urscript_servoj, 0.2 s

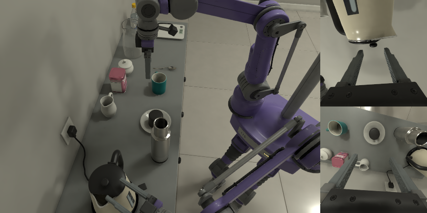R joints 31 6 68 4 84 7, 375 -400 362, 0 -1 -100, 62 78 0, 80. L joints -7 48 105 90 65 -97, 698 -129 245, 31 -95 -4, 95 31 0, 52. Torso joints 296. Camera 755 127 936, -40 -48 -78, -78 62 2
servoj([0.5463, 0.0995, 1.1893, 0.0621, 1.4575, 0.1237]) # right
rq_move(0) # right
servoj([-0.1202, 0.8384, 1.8289, 1.5657, 1.1320, -1.6926]) # left
rq_move(89) # left
set_torso([0.296])

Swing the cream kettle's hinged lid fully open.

servoj([-0.1396, 0.8620, 1.8138, 1.5657, 1.1134, -1.6924]) # left
rq_move(99) # left
